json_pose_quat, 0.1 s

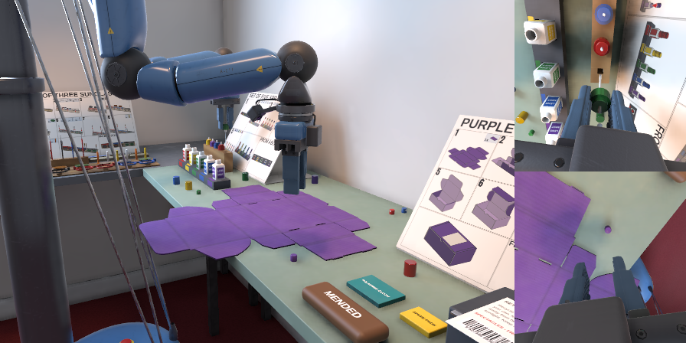R 337 -411 147, 0 0 -100, -77 -64 0, 30. L 500 300 164, 0 0 -100, 99 -14 0, 23. Base. Camera -81 -1070 366, 44 86 -24, 89 -46 -1
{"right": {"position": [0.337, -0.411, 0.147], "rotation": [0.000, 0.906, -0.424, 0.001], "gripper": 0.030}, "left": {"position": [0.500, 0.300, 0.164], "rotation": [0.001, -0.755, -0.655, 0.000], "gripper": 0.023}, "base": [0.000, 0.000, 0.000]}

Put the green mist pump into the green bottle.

{"right": {"rotation": [0.000, 0.906, -0.424, 0.000]}, "left": {"position": [0.490, 0.297, 0.167], "rotation": [-0.003, -0.714, -0.700, -0.001], "gripper": 0.000}}
